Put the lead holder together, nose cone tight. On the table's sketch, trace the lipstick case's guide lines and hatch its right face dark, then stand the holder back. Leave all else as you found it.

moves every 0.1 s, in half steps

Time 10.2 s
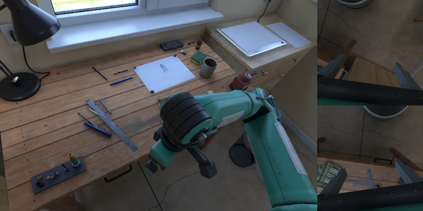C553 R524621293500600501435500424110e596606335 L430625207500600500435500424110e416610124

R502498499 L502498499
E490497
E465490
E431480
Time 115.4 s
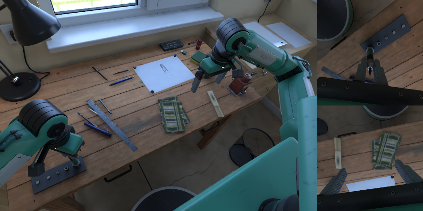C553 R564621366500600500413500451110e648603380 L452646301500600501404500526016e404612224

hold
L502498499500500500492
hold
hold
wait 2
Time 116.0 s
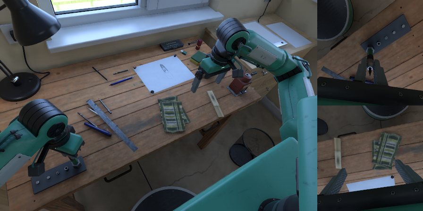C553 R564621366500600500413500451110e648603380 L452646301500600501404500526016e404612224

L502500499500524500500
L502500499501544502500e499494503
L502500499501534502500
L502500499500514500500
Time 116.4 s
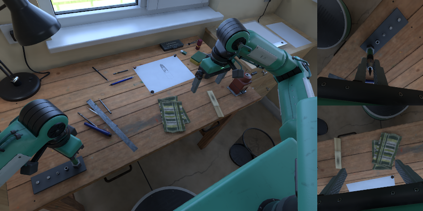C553 R564621366500600500413500451110e648603380 L452646301500600501411500545016e404611224

hold
hold
L502500499500524500500
L502500499500544500500
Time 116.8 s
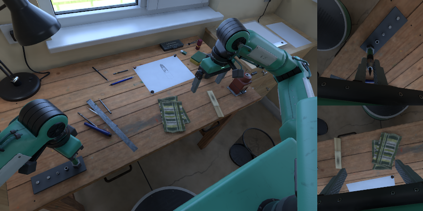C553 R564621366500600500413500451110e648603380 L452646301500600501414500551016e404611224

L502500499500534500500
hold
hold
L502498499501524502500
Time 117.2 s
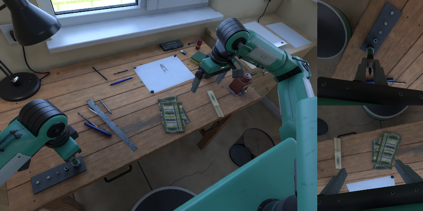C553 R564621366500600500413500451110e648603380 L452646301501600501423500563016e404611224

L502498499501544502500
L502498499500534500500
L502498499500514500500
hold
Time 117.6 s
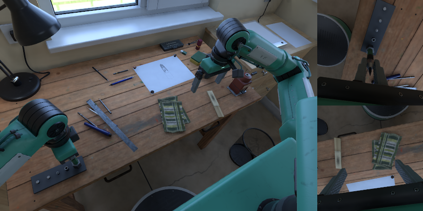C553 R564621366500600500413500451110e648603380 L452646301501600501437500578016e404611224

hold
L502500499
L502502499
hold
L502504499
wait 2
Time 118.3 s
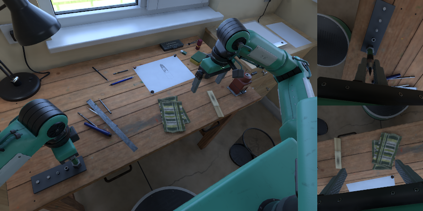C553 R564621366500600500413500451110e648603380 L452646301501600501438500578016e404611224

L502504499500510500500
L502504499501518502500
L502504499501522502500
L499504498500522500500
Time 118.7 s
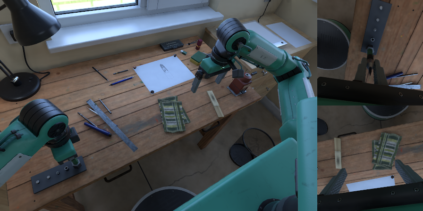C553 R564621366500600500413500451110e648603380 L452646302500600501445499584016e404611224

L499504498500514500500
hold
hold
L499504498500510500500
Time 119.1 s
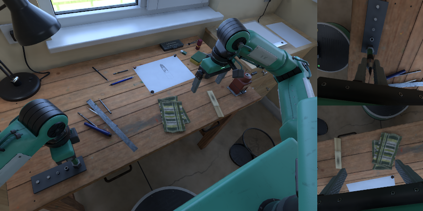C553 R564621366500600500413500451110e648603380 L452646302500600501450500587016e404611224

L501504497500518500500
L501504497501522502500
L501504497501522502500
L501504497500514500500
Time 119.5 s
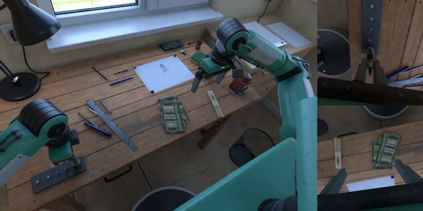C553 R564621366500600500413500451110e648603380 L452646301500600501463499593016e404611224

hold
hold
L501502497500488500500
L502498499500476500500
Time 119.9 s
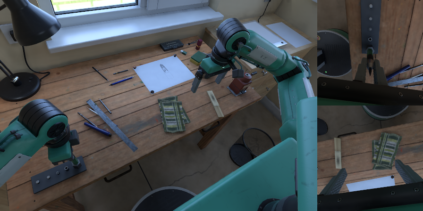C553 R564621366500600500413500451110e648603380 L452646301501600501462500593016e404612224

L502496499500472500500
L502492499500474500500
L502484499500484500500
L502478499500494500500
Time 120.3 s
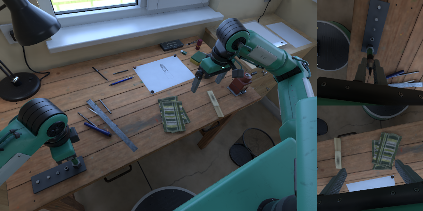C553 R564621366500600500413500451110e648603380 L452645302500600501447500585016e404611225

L502474499
L502474499
L501474497
L499474498e500486504
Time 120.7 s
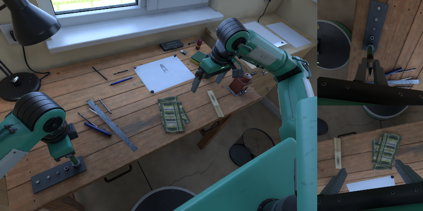C553 R564621366500600500413500451110e648603380 L452640302501600501447500585016e404610226

L499474498
L501476497
R499502498498500501500 L504484498500496500500
R496500495495502504497e504496498 L505488502501492497500
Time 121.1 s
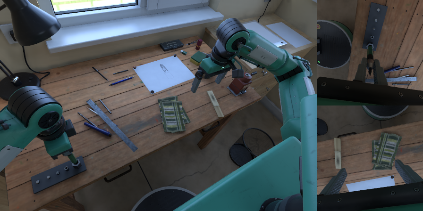C553 R564621366500600500413500451110e648603380 L452635301501600501446500584016e404607227

R495500494494502507500 L506492504500488496500
R492498493493504508493e512490497 L506492504502484495500
R489500490489504509500 L509492505501480493500e498498501
R484500490488504512496e513496494 L511490504502478490500
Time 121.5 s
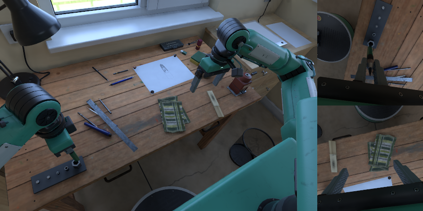C553 R562621365494600494412492454103e650601379 L453634303505600502436502577016e404608227

R482500489487504515500 L511486506502474490500e500494500
R481502487485506516496e515510493 L514488507503470488500
R481504487483506516500 L513488509503468488500e499508503
R481498487484506518496e516510493 L513482509503468488500
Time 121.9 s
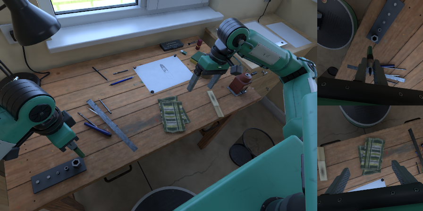C553 R557621362482597484412477458095e653603378 L456631304512599505422507562016e404606226

R481504487483506516500 L512486508501468488500
R481496487483508516495 L511480510503468488500
R480502485481508517500 L513486509502468486500
R479500488484506518496 L516486510501470484500
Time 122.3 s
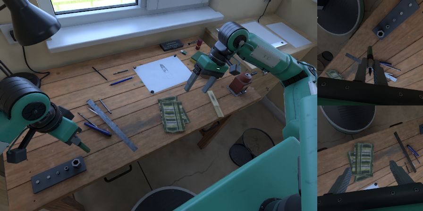C553 R553622360469591473414462467086e656606377 L458628307520597510410514542016e403606226

R479500488484506518500 L520490511502474479500
R480498485483506516496 L526492514502476475500
R481498487483506516500 L529492515501478473500
R480498489483506516495 L527492516501480473500
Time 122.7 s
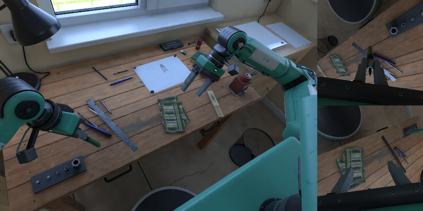C553 R548622357457583465418447476078e658610375 L463627310534593515408530525016e404607225

R480498489483506516500 L527490516501478473500
R481498487483506516496 L527490516501478473500
R480498485484506518500 L527490516503478472500
R481498487484506518495 L525492517503478472500
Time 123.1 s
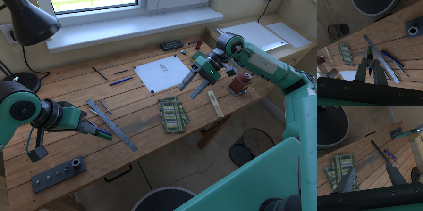C553 R543622355445572457425435487069e661614373 L469625313549584522413548510016e404609223

R481498487483506516500 L525492515501478473500
R479498488483506516496e510514493 L525490515501478473500
R481496487481506517500 L525490515501478473500
R482496489483508516496 L525490517502480471500
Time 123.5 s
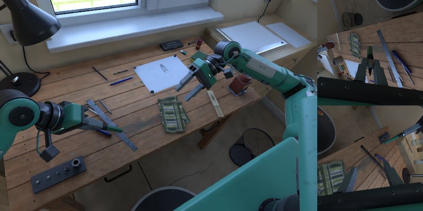C553 R539622353435559452433425499060e663617371 L474624317560573532423564496016e404612220

R482496489483508516500 L528490518502484471500
R480496489484506518495 L528492518504488470500
R480498489484506518500 L530494517503490468500
R482498489483506516496 L529494515504492465500
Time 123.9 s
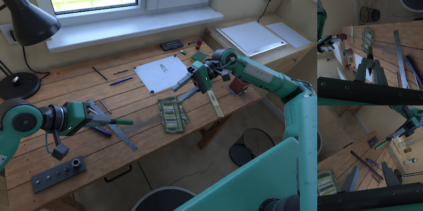C553 R534621351426544449444418511051e664622369 L480622321572558539441580490016e405616218

R482496489483506516500 L530494517504494465500
R482494489483506516496 L530496517505496467500e505526502
R482496489483506516500 L530496517504494465500
R482496489483506516496 L530494517504494465500
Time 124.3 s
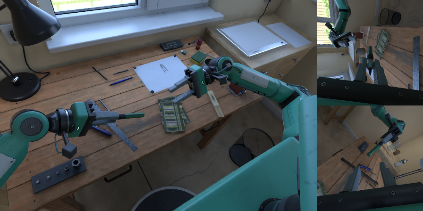C553 R530621349419528448455414524043e664628367 L486621325582537543464593490016e406622218

R482496489484506518500 L530494517505494467500
R482496490484506518496 L530494517505496467500
R485498491485506516500 L526494514504496470500
R486498493486506513500 L521494512503496472500
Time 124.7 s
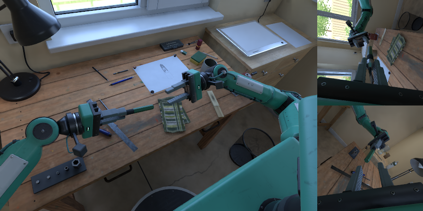C553 R526620347414512449467413536035e663636364 L492621329587515547487599491016e409631220

R488498492489504509500 L518494510503496477500
R491498495491504509497 L517494508502496481500
R494496496493502508500 L514496507502498486500
R498498496496502506500 L511496504502498490500
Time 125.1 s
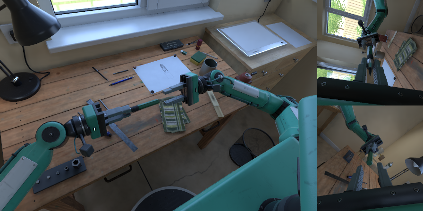C553 R524620346413502451474413543032e661641362 L496620331587502549502600492016e412638221

R499498498
R501498497498500501500
hold
R501500497500500500500
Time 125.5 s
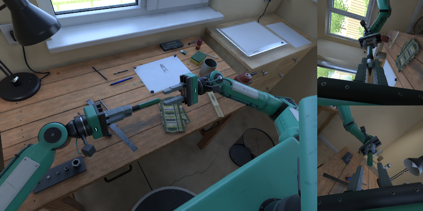C553 R524620346413500452475414544032e661642362 L496620331587500550504600493016e412639221

hold
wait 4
R504496498
hold
R501498497
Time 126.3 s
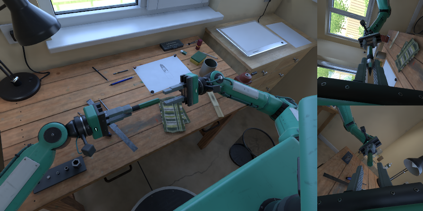C553 R524620346412501452475414544032e662642362 L496620331587500550504600493016e412639221

hold
hold
R496498495e491510509 Le498510505
R490498492500500500503
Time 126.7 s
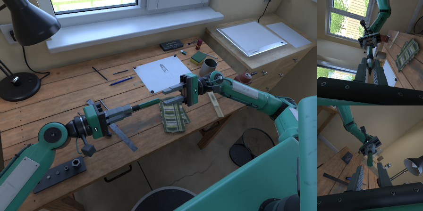C553 R523620346412501452475414544032e661643363 L496620331587500549504600493016e412639221

R481498487
R476496482500500500493
R474498481
R474498481
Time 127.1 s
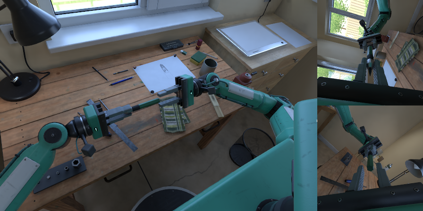C553 R518619343413501452475414544028e656644365 L496620331587500550504600493016e412640222

R472498482
R474500481500500500497
R474500481
R474498481
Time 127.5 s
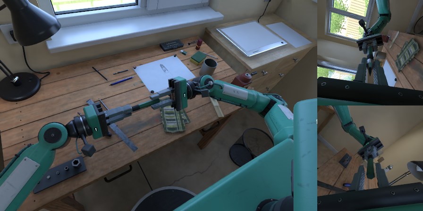C553 R512620339413500451475414544025e650644368 L496620331587500550504600493016e412640222

R473498484
R474498486500500500497
R479500488
R486500489
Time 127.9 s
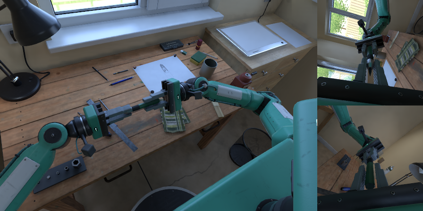C553 R506620336413500451475414544022e644644371 L496620331587500550504600493016e412640222

hold
R499498498
hold
hold
hold
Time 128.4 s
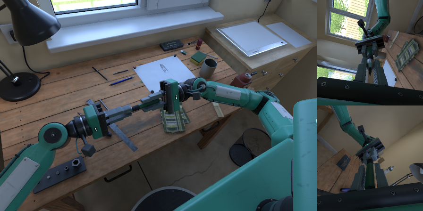C553 R505620336413500452475414544022e643644371 L496620331587500550504600493016e412640222

R501498497501500502478
hold
hold
L502498499499500498500
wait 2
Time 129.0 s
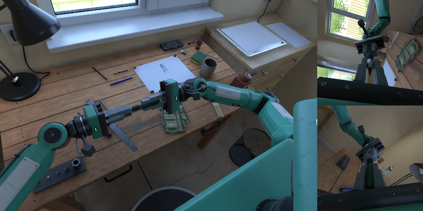C553 R505620336412500452475414544014e643644371 L496620331587500549504600492016e412640222

L502498499500500500518
hold
hold
R502498499
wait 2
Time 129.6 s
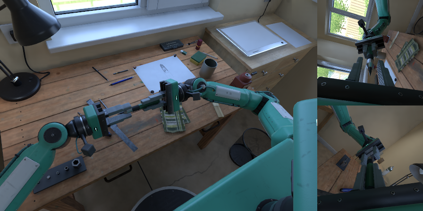C553 R505620336413500451476414544014e643645371 L496620331587500549504600492034e412640222

R510498502e504504505 Le498510505
R516498506
R522496510
R528494514
